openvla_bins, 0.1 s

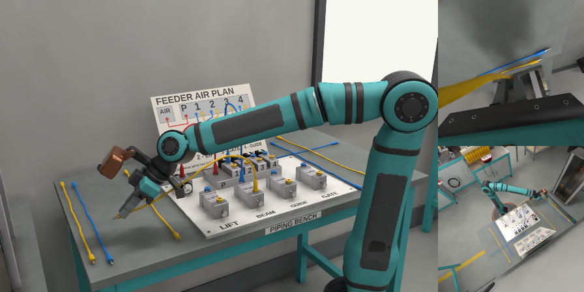R -249 172 1102, -64 76 14, 19 34 -92, 12. Camera 623, -3 -94 -35

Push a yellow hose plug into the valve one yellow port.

132 119 128 126 130 127 0
